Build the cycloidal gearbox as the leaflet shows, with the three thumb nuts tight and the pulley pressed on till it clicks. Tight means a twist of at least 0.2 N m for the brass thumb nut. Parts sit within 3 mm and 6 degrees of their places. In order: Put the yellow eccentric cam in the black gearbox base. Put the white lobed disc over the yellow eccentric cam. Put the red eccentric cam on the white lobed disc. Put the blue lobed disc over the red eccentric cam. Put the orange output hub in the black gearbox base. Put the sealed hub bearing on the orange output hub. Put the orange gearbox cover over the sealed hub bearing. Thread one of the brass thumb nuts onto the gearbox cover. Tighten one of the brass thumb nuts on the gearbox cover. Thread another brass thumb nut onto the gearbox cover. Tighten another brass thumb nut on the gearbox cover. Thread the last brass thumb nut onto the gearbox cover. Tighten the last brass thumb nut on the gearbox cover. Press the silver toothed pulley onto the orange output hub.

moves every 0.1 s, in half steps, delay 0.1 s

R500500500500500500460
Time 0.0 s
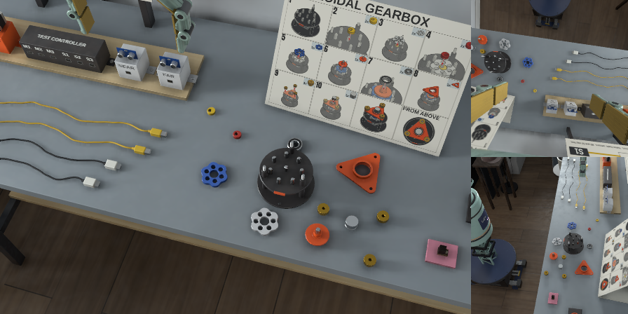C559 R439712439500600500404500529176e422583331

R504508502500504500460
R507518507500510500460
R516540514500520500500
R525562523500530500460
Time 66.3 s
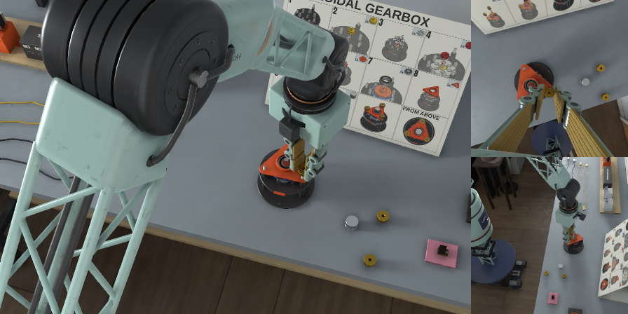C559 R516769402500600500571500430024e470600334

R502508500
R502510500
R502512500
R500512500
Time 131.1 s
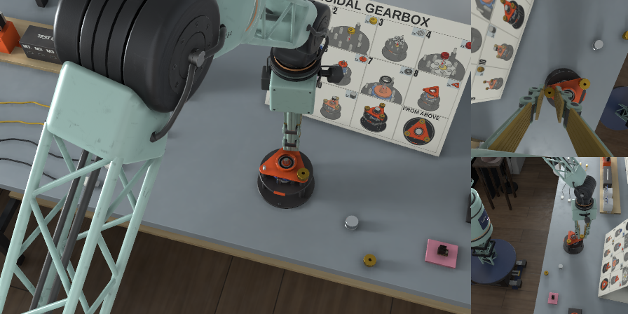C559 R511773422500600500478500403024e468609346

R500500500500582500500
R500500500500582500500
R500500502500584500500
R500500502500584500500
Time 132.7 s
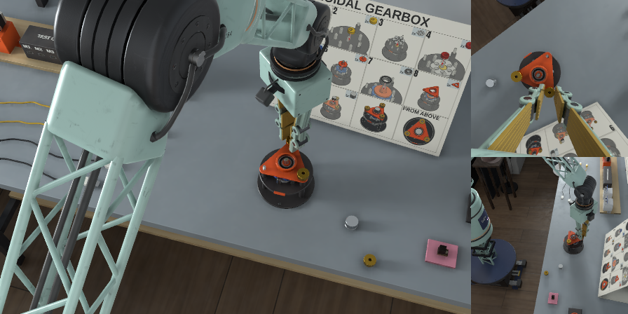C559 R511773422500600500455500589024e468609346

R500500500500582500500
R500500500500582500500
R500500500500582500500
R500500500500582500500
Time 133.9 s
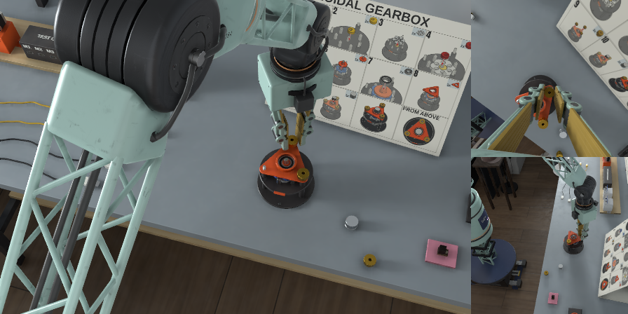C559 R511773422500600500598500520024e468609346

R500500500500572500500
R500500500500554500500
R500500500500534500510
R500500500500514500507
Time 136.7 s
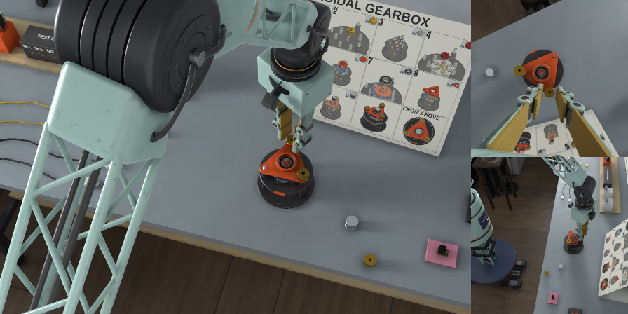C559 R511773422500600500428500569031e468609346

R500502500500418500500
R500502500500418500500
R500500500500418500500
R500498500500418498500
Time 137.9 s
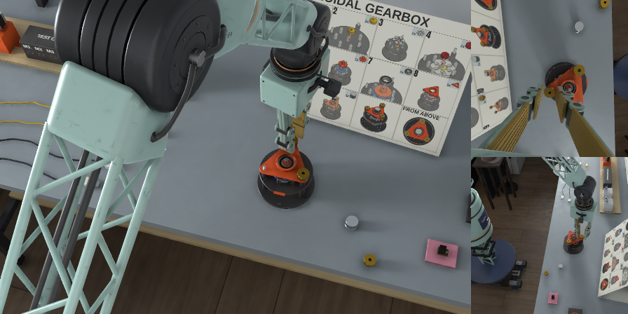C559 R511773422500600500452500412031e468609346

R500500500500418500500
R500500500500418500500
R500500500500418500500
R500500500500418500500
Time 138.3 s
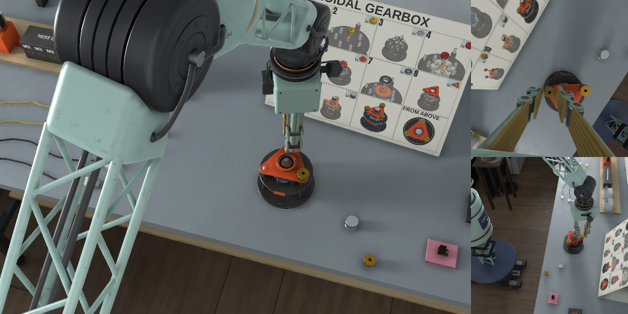C559 R511773422500600500511500401031e468609346

R500500500500418500500
R500500500500420500500
R500502500500436500500
R500500500500456500481
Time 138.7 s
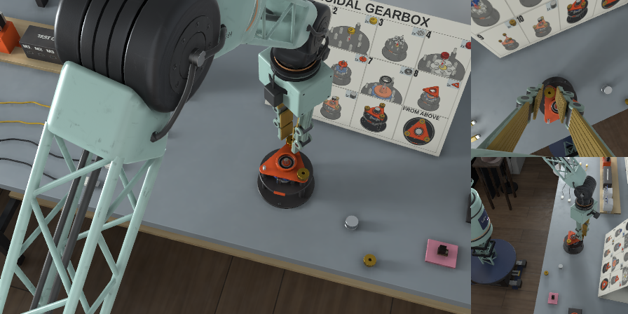C559 R511773422500600500565500424031e468609346

R500500500500476500500
hold
hold
hold
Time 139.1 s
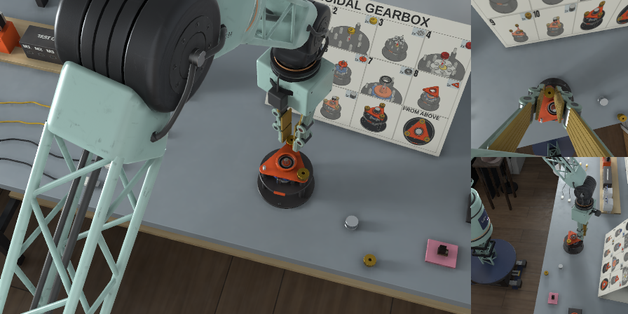C559 R511773422500600500576500435024e468609346

hold
R500500500500534500500
R500500500500568500500
R500500500500582500500
R500500500500582500500
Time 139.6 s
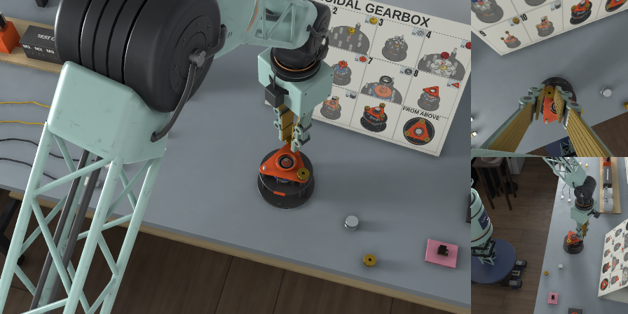C559 R511773422500600500558500418024e468609346

R500500500500582500500
R500500500500584500500
R500500500500584500500
R500500500500582500500
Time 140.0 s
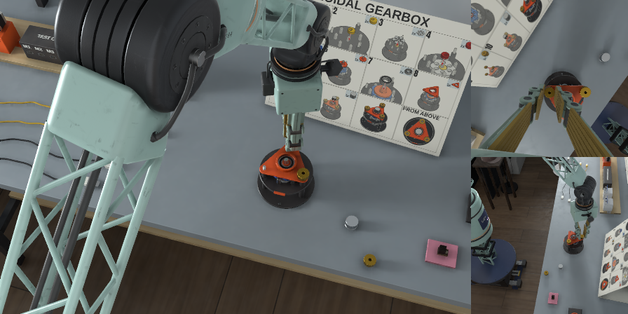C559 R511774422500600500500500400024e468609346

R500500500500582500500
R500500500500582500500
R500500500500582500500
R500500500500582500500
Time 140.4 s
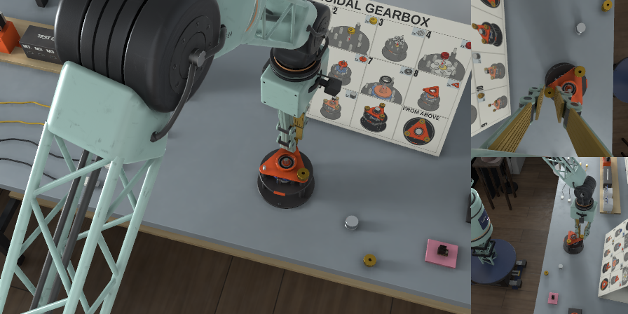C559 R511774422500600500443500418024e468609346

R500500502500584500500
R500500502500584500500
R500500502500582500500
R500500500500582500500
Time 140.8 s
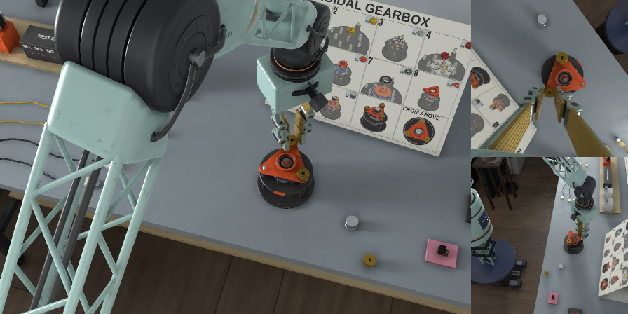C559 R511774422500600500406500466024e468609346

R500500500500582500500
R500500502500582500500
R500500502500582500500
R500500502500582500500
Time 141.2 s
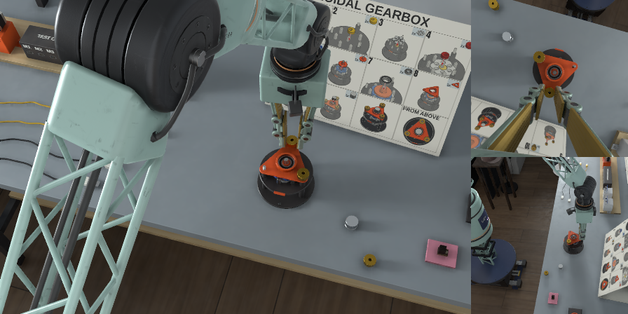C559 R511774422500600500403500526024e468610346

R500500500500582500500
R500500500500584500500
R500500502500584500500
R500500502500582500500
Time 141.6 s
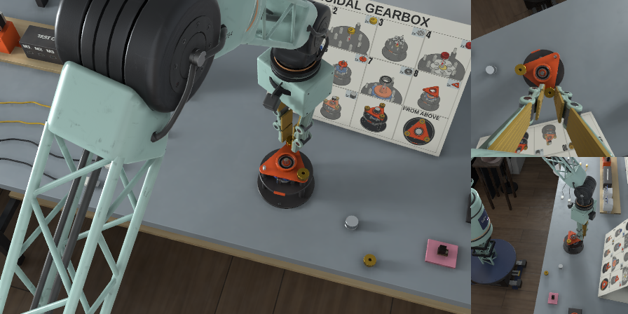C559 R511774422500600500436500577024e468609346

R500500502500582500500
R500500500500582500500
R500500500500582500500
R500500500500582500500
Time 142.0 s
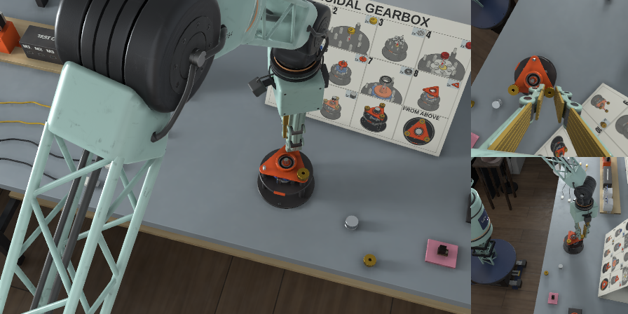C559 R511774422500600500492500600024e468609346

R500500500500582500500
R500500500500582500500
R500500500500582500500
R500500500500584500500
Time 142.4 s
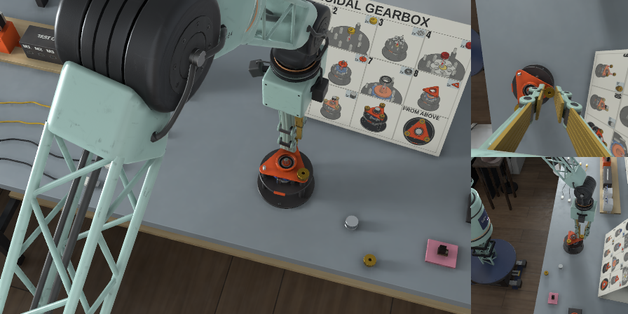C559 R511774422500600500550500587024e468609346

R500500500500584500500
R500502500500582500500
R500502500500582500500
R500502500500582500500
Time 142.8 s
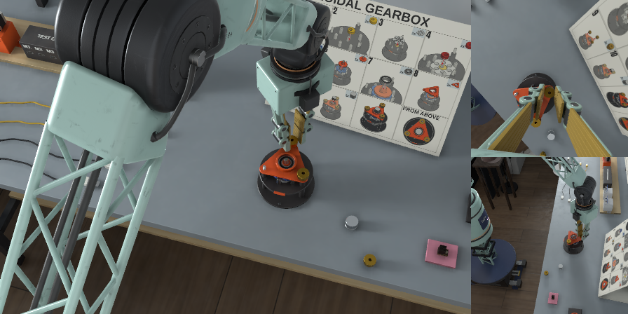C559 R511774422500600500591500542024e468609346

R500502500500582500500
R500502500500572500500
R500502500500556500500
R500502500500534500510
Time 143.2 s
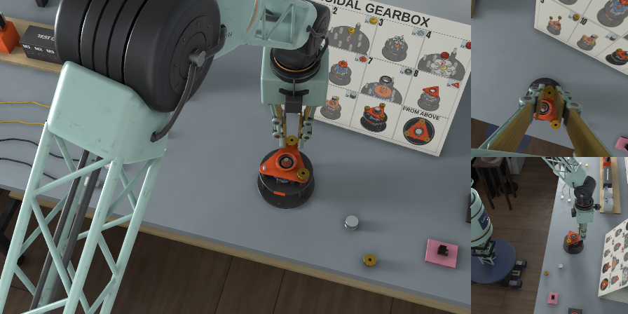C559 R511774422500600500599500485024e468609346

R500500500500514500508
hold
R500500500
R500500500500482500500
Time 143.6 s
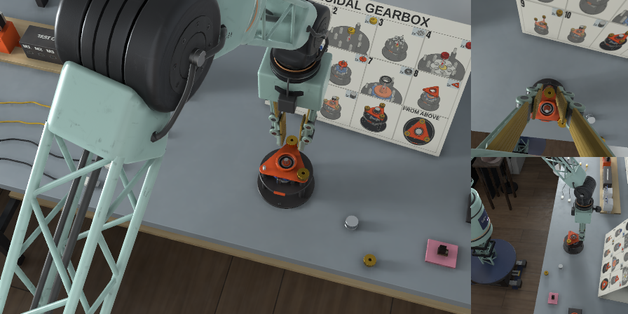C559 R511774422500600500595500469032e468609346

R500500500500450500500
R500500500500424500500
R500500500500416500500
R500500500500416500500
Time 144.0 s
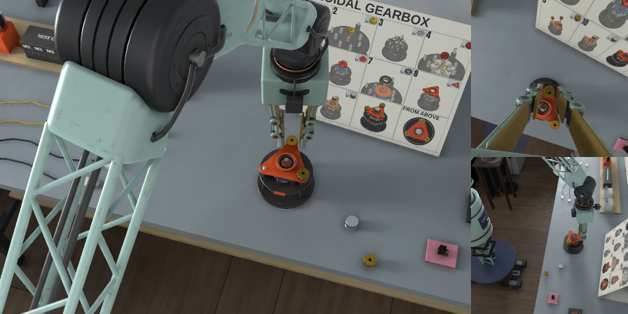C559 R511774422500600500600500501032e468609346

R500500500500418500500
R500500500500418500500
R500500500500418500500
R500500500500418500500
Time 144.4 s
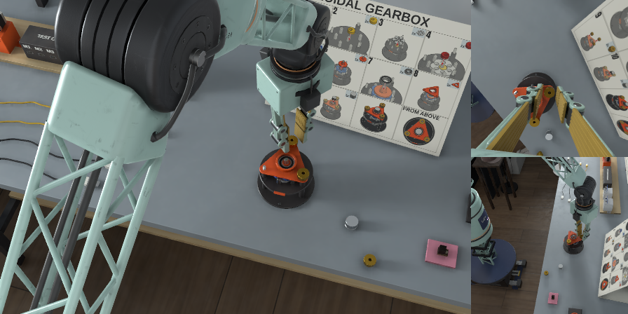C559 R511774422500600500581500558032e468609346

R500500500500418500500
R500500500500416500500
R500500500500416500500
R500500500500418500500
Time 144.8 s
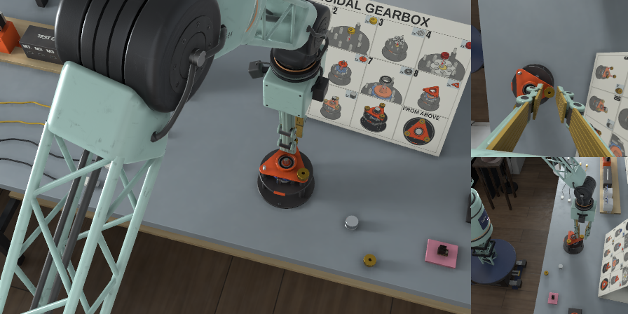C559 R511774422500600500533500594032e468609346

R500500500500418500500
R500500500500418500500
R500500500500418500500
R500500500500418500500
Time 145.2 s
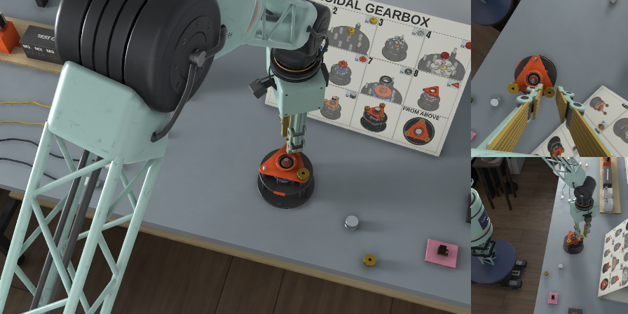C559 R511774422500600500473500596032e468609346

R500500500500420500500
R500500500500436500500
R500500500500456500480
R500500500500476500500
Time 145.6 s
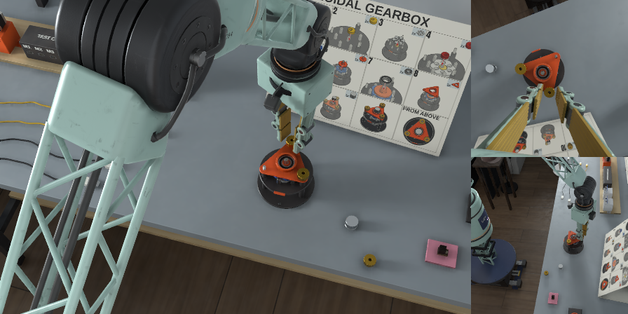C559 R511774422500600500426500567032e468610346

hold
hold
hold
hold
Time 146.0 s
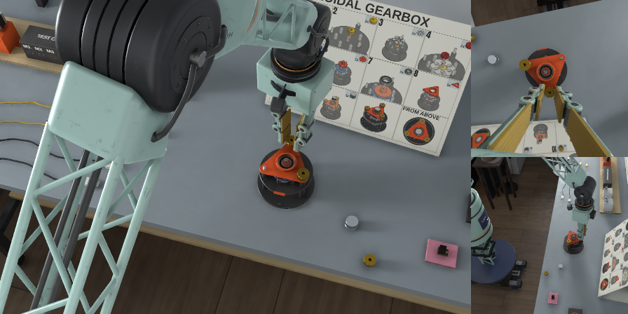C559 R511774422500600500419500558024e468610346

hold
hold
R500500500500534500500
R500500500500568500500
R500500500500582500500
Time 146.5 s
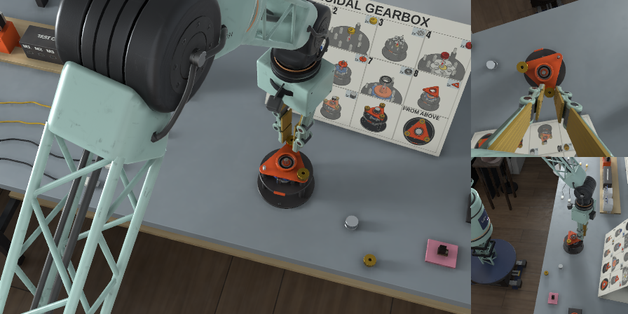C559 R511774422500600500430500571024e468610346

R500500500500582500500
R500498500500582500500
R500498500500584500500
R500498502500584500500
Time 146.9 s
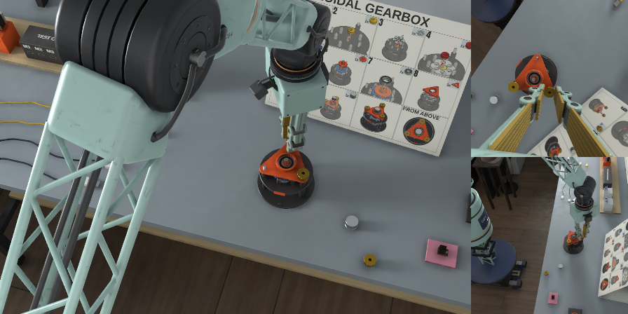C559 R511774422500600500483500599024e468609346

R500498502500582500500
R500498500500582500500
R500498500500584500500
R500498500500584500500
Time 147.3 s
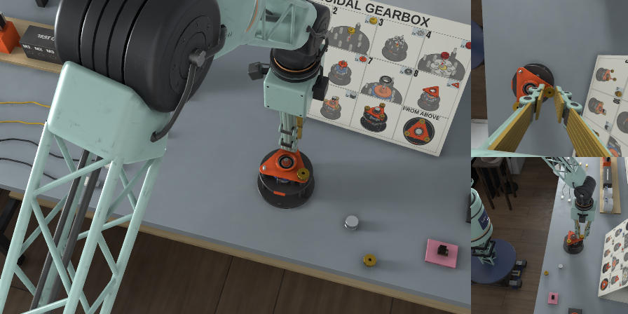C559 R511774422500600500543500590024e468609346

R500498502500582500500
R500498502500582500500
R500498500500584500500
R500498500500580500500
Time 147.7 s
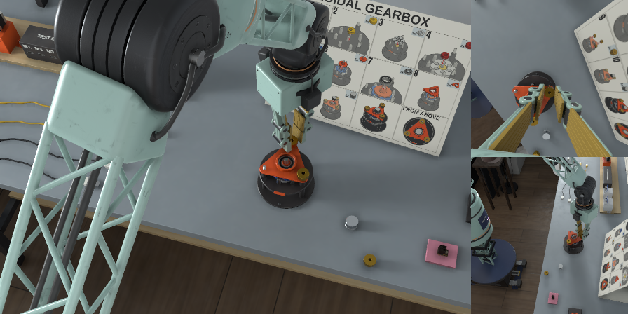C559 R511774422500600500587500549024e468610347

R500498500500550500500
R500500500500520500500
hold
hold
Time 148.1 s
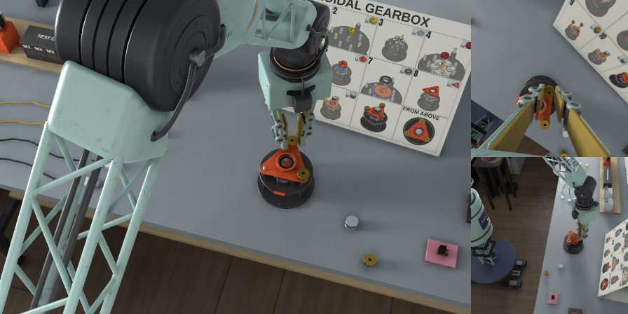C559 R511774422500600500598500522024e468610347

R500500500500530500500
R500500500500560500500
R500500500500572500500
R500500500500568500500
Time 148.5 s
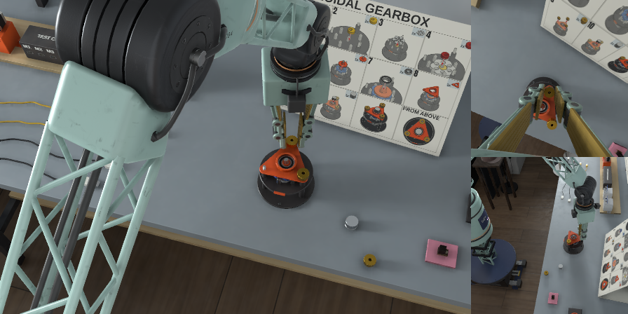C559 R511774422500600500600500495025e468610347

R500500500500544500500
hold
hold
hold
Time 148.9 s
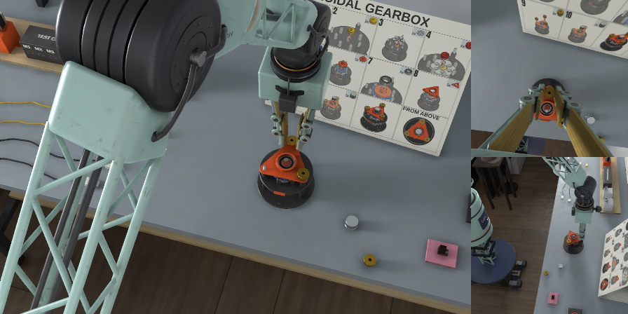C559 R511774422500600500595500470024e468610347

R500498500500502498510
R500498500500502498508
hold
R500500500
hold
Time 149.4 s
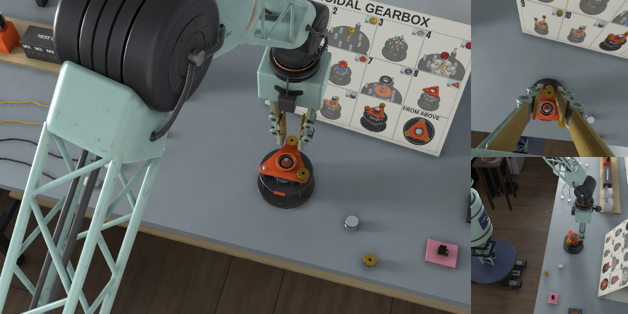C559 R511773422500600500595500469032e468609346

hold
R500492500
R500480500
R502466496500488500500
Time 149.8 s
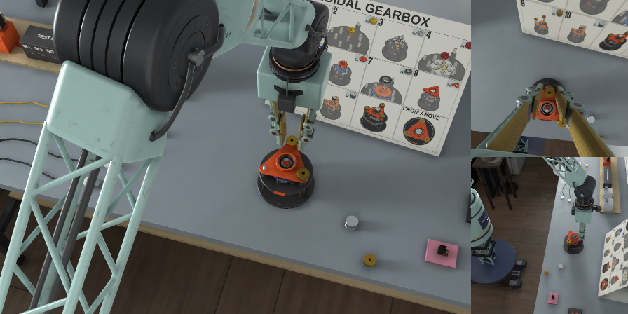C559 R511773422500600500595499469032e468609346

R508454487500466502500
R518456472500444502508
R530472453500432500500
R536492442500428500500
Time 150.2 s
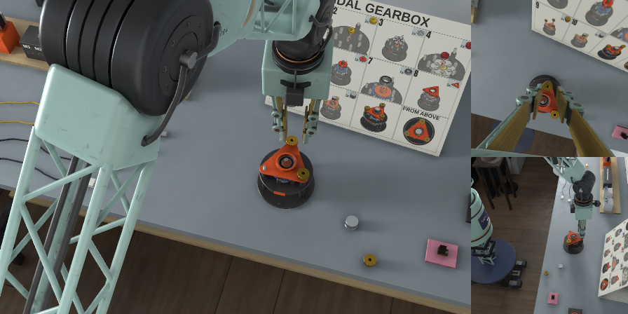C559 R513765420500600500600500491032e467604341

R540504437500426500500
R538512436498424500500
R538516438498424500500
R538516438498426500500
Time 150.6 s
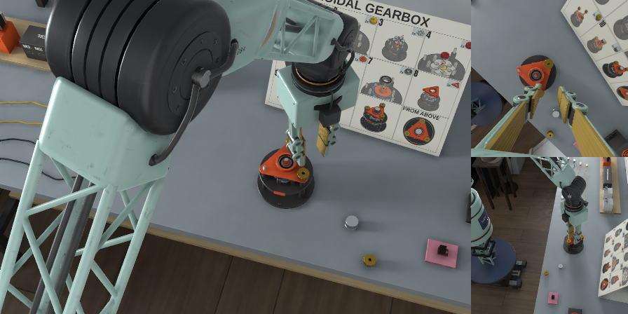C559 R521765407500600501589499545040e471601334

R538516438498426500500
R540516439498426500500
R538516440498428500500
R538516440498428498500
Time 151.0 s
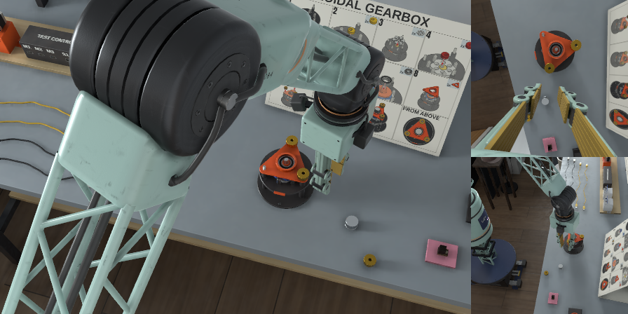C559 R529768394499600501553499585040e478600328

R536518442498428498500
R534518440498428498500
R538520442498430498500
R536522442498430500500
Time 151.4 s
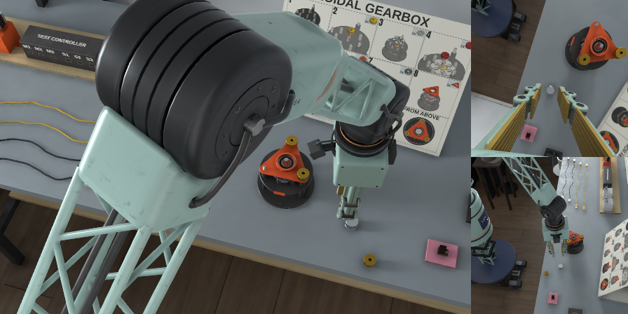C559 R537772381500600501502499600040e484599323

R535528444498428500500
R535534446498426498500
R531540450498424498500
R526552455498424498500
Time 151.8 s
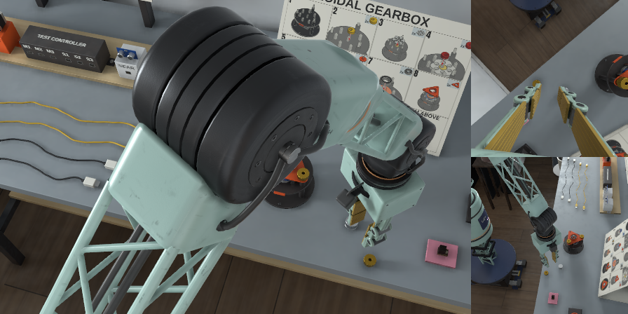C559 R544778370499600501451499587040e491601318

R518556468498432498500
R510546483498452498500
R503526494498472498500
R500512500498488498500
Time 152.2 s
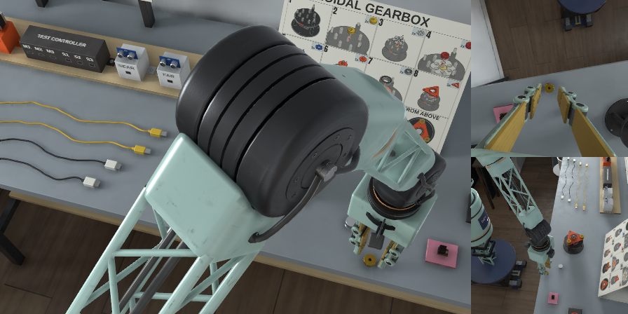C559 R549788363499600500416499555040e498607318

hold
hold
hold
R498510500500476500500
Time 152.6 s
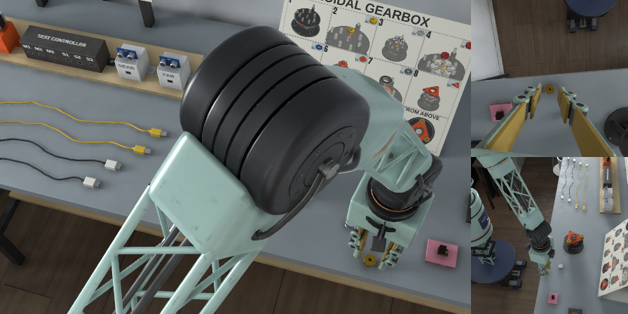C559 R549790362500600500413500550040e498608319

R498518500500458500500
R498526500500468500500
R500524498500488500500
R500516498
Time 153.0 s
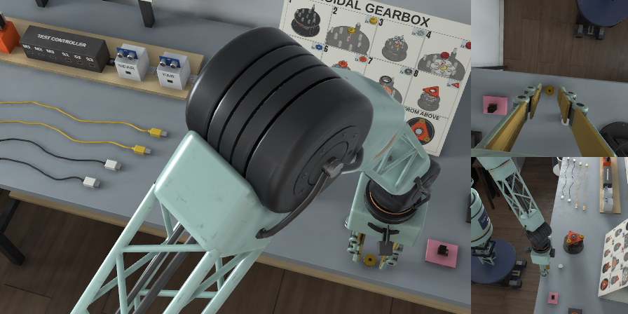C559 R548793362500600500405500532040e499610321

R500506500
hold
hold
R500500500500500500472
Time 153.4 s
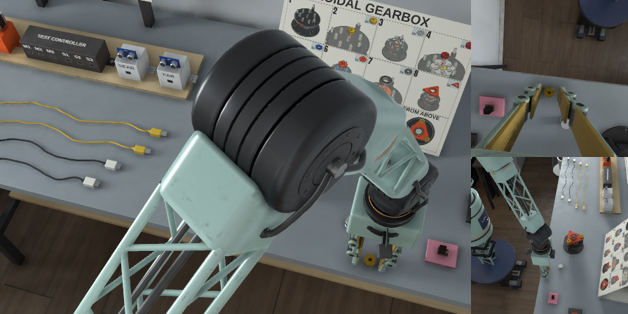C559 R548795362500600500405500531040e500611321

hold
hold
hold
hold
hold
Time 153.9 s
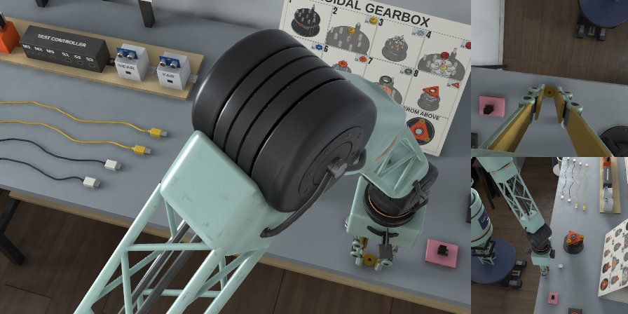C559 R548795362500600500405500531025e500611321

R500498500500498500500
R500486500500492500500
R498470502500482500500
R489450511500460500500
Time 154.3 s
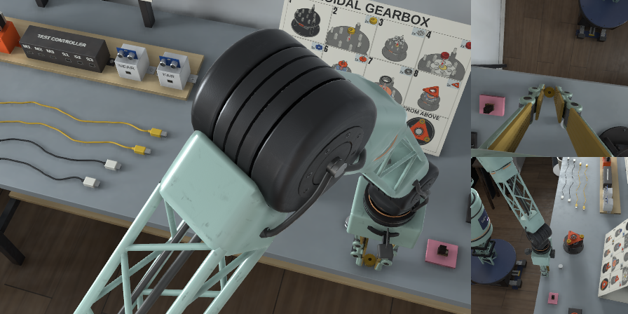C559 R548794362500600500404500529024e500610321

R477438521500436500500
R464434532500424500500
R454442541500422502500
R447452548498422502500
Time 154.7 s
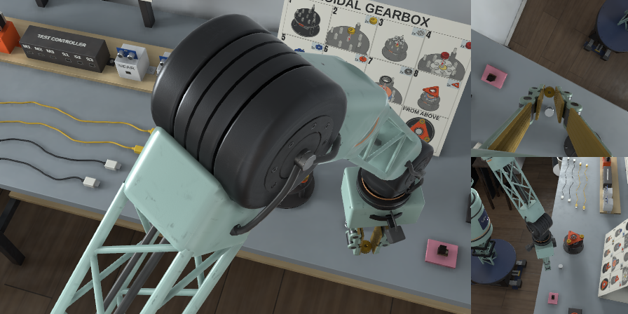C559 R544782366501600501401501488024e492602319

R443460551498420502500
R441466551500420502500
R441470553502420502500
R439470555502420502500
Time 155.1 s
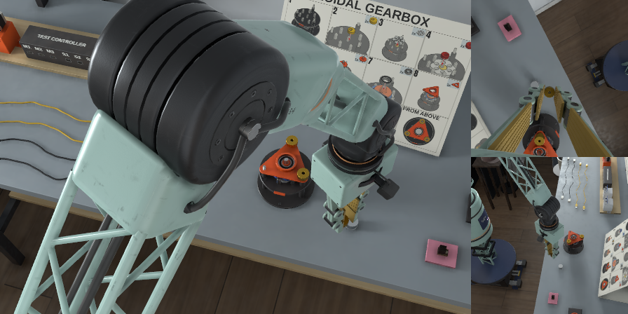C559 R532773377501600499424500435024e481597322

R439470555500422502500
R439472553500422502500
R439474553499420504500
R439474555501420504500
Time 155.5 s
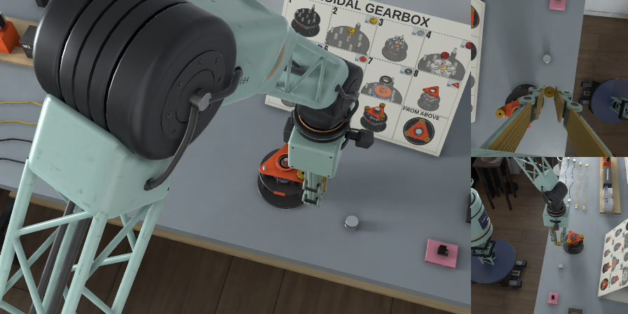C559 R519767388501600499473500404024e471594326

R440476557502420502500
R439482555502422502500
R439492555502422502500
R445512549502426502500
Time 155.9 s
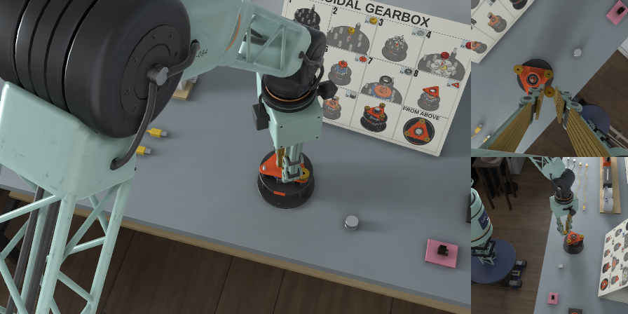C559 R506762399501600499532499405024e462593330

R454530541502432502500
R473538525502448502500
R489532509502464502500
R500520502502482502500
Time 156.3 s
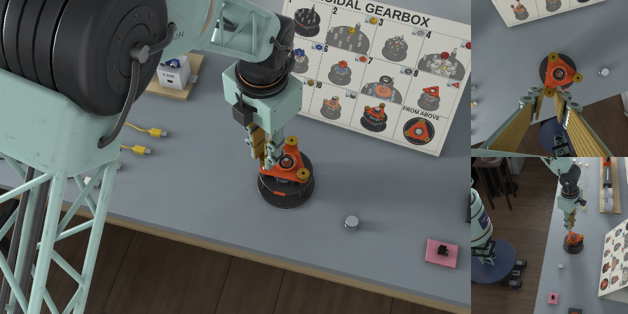C559 R497767408501600499573499431024e458596337

hold
hold
hold
R498502498
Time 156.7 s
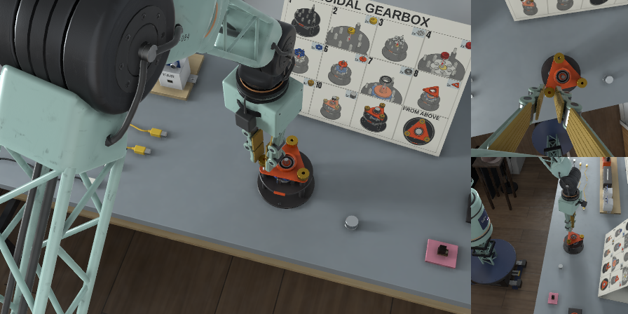C559 R497769408500600500578500437024e459598338

R498506498
R500512498
R500514500
R500514500
